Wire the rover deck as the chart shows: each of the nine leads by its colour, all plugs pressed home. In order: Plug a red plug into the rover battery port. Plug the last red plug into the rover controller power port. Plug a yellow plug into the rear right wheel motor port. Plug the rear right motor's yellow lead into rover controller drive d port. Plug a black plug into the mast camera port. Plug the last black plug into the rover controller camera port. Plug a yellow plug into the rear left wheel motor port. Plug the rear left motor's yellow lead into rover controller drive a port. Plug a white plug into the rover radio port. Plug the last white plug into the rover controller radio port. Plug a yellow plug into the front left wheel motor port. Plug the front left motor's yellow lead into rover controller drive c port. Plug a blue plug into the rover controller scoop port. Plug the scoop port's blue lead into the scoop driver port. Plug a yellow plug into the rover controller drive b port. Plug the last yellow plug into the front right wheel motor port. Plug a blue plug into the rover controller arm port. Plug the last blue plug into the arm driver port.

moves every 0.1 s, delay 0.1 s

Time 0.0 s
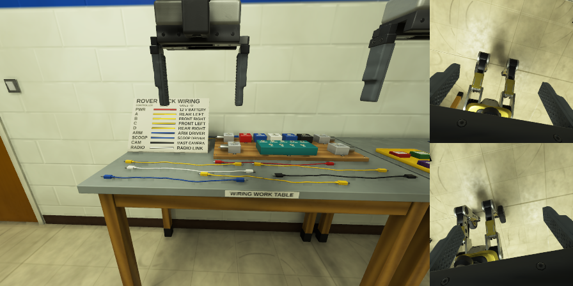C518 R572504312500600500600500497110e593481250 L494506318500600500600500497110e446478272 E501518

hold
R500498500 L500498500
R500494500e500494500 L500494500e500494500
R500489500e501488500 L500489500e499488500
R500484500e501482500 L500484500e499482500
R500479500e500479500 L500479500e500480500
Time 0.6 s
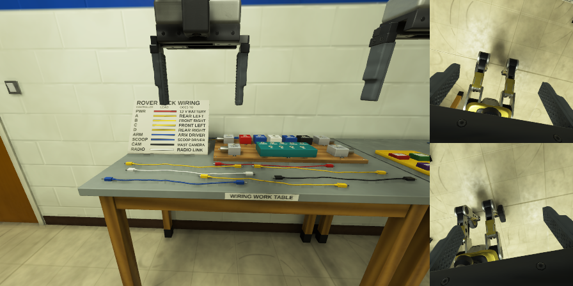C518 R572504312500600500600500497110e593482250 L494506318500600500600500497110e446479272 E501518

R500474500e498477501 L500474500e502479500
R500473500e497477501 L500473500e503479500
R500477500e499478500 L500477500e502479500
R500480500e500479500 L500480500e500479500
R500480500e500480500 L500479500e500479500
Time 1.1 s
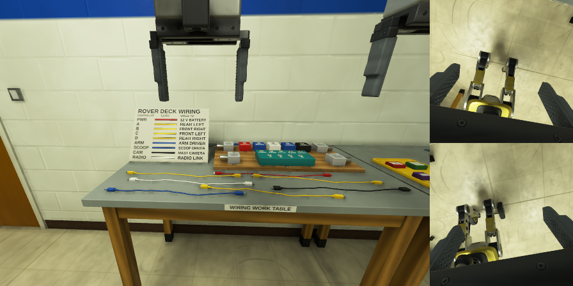C518 R572502312500600500600500497110e592482251 L494504318500600500600500497110e447479272 E501518

R500479500e500479500 L500478500e500479500
R500478500e500479500 L500479500e500479500
R500480500e500479500 L500481500e499479500
R500480500e500480500 L500480500e500479500
R500480500e500480500 L500479500e500480500
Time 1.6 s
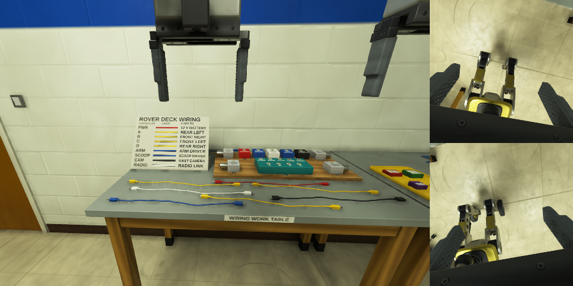C518 R572502312500600500600500497110e592482251 L494504318500600500600500497110e447479272 E501518

R500479500e500480500 L500479500e500480500
R500480500e500480500 L500481500e500480500
R500481500e501480500 L500481500e499480500
R500481500e501480500 L500480500e500479500
R500480500e500479500 L500480500e500479500
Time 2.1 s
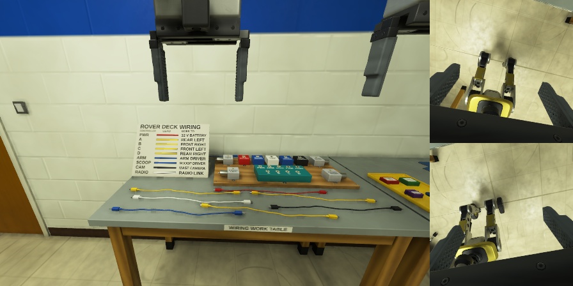C518 R572502312500600500600500497110e592482251 L494504318500600500600500497110e447479272 E501518

R500480500e500479500 L500480500e500479500
R500482500e501480499 L500482500e498479500
R500487500e504482499 L500487500e496480500
R500492500e503489499 L500493500e497488500
R500497500
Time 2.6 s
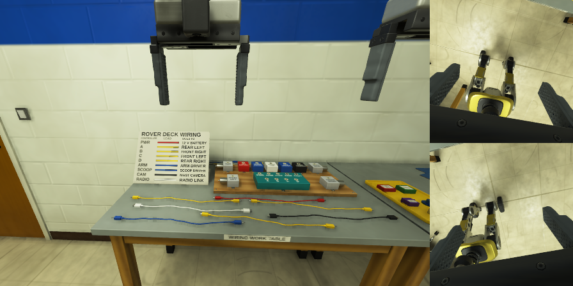C518 R572504312500600500600500497110e593482250 L494506318500600500600500497110e446479272 E501518

hold
hold
hold
hold
R499514494500503500491e514508496 L488509495500498500497e479500500
R499529487500506500469e525514491 L474520490500496500480e458501498
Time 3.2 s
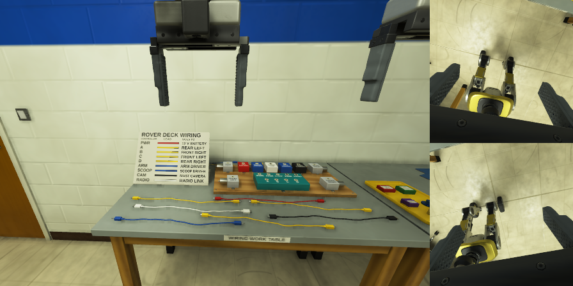C518 R572505311500600500600500497110e593481250 L494507318500600500600500497110e446478272 E501518

R499539483500507500500 L465527486500495500500e446505497
R499543481500508500478 L462530484500494500483e446508493
R499545480500509500500 L460531484500493500500e449509488
R499545480500509500478 L460531483500493500484e452513488
R499545480500509501500 L460531483499494500500
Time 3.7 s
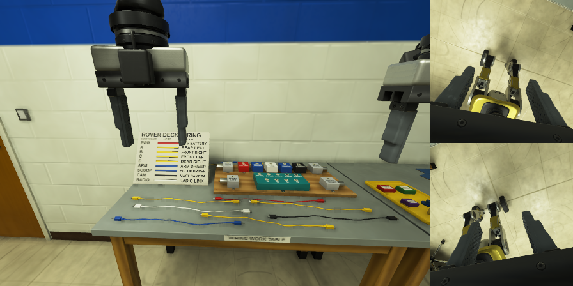C518 R571527302501600500598500482043e607489243 L474522310500600501600500509060e419481269 E501518

R499545480499509501495 L460532484499494500483
R499544481499508500500 L460532484500494500500
R499542482500508500500 L460531484500494500490e458528487
R499535484500507500500 L460531484499494501500e461532487
R499527487500505500500 L461531484499494501500e463537486
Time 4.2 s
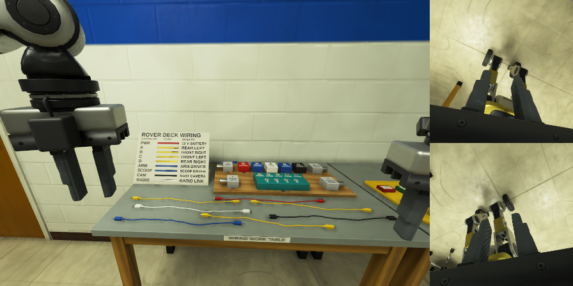C518 R571551291500600500594500467030e616500237 L452540302501600500598499520030e395493262 E501518

R500515493500503500500 L461531484500494500500e464542483
R500505498 L462529485500494500500
L468525487499495501500
L476519490499496501500
L487511494
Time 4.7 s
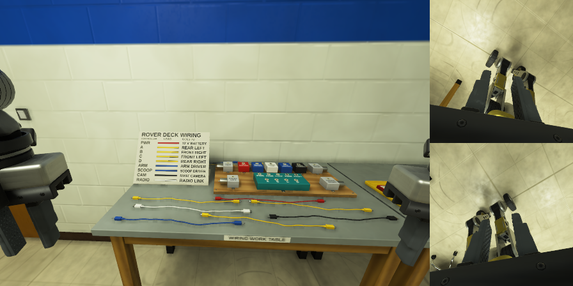C518 R571557289500600500593500463030e619504235 L433555294500600500595500530030e378513252 E501518

L495504498500499500500
hold
hold
hold
B501500496
B504500488
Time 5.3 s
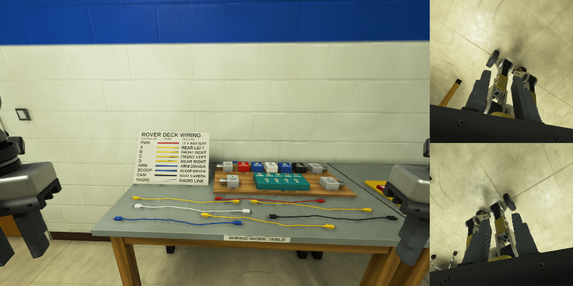C518 R571557289500600500593500463030e619504235 L431557293500600500595500532030e375518250 E501518

B507500479
B510500471
B512500464
B515499456
R501500499 L501500501 B517499449
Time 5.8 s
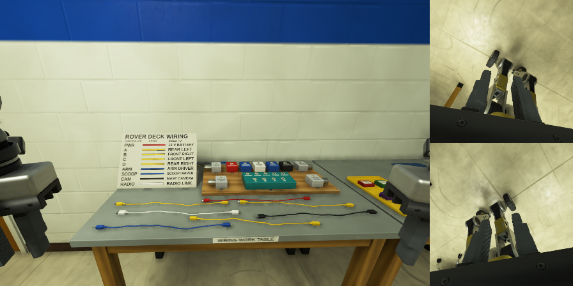C518 R571557289500600500593500463030e619504235 L431557293500600500595500532030e375518250 E501518

B519499442
B521499437
B523498432
B524498427
B525498423
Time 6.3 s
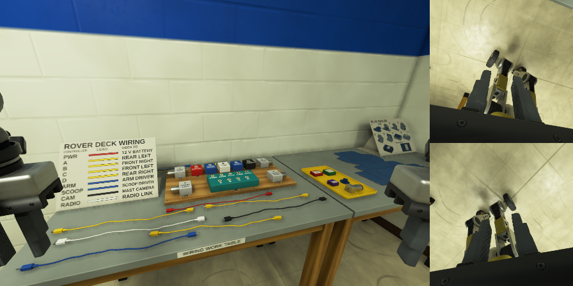C518 R571556289500600500593500463030e619504235 L431557293500600500595500532030e375517250 E501518

B526498420
B527498418
B527498417
B527498417
L501499500 B527498418
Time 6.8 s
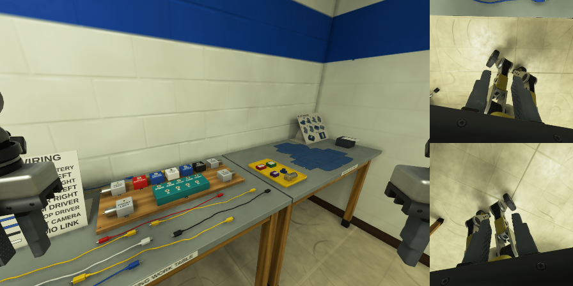C518 R571557289500600500593500463030e619504235 L431557293500600500595500532030e375517250 E501518

B527498419
L500500500 B526498421
B525499425
B524499429
B522499433
